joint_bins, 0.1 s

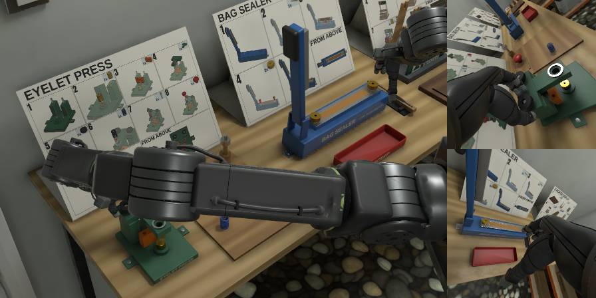R joints 118 6 -100 102 79 -81 98, 466 89 279, 0 0 -100, 100 0 0, 81, tips 13 -10 103, 18 89 104, 3 89 105, -11 90 102, -24 88 86. L joints 19 106 -61 71 -16 62 74, 309 620 110, 0 0 -100, -71 70 0, 39, tips 13 -13 105, 20 -65 106, 6 -65 106, -8 -34 54, -18 -33 49. Torso joints 704. Base. Camera -425 475 939, 73 -5 -68, -5 -100 1

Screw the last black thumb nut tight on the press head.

128 128 128 128 128 128 128 255 128 128 128 128 128 128 128 128 128 128 128 128 128 128 128 128 138 120 148 142 96 146 124 128 128 128 128 128 128 128 128 128 128 128 128 128 128 128 128 128 128 128
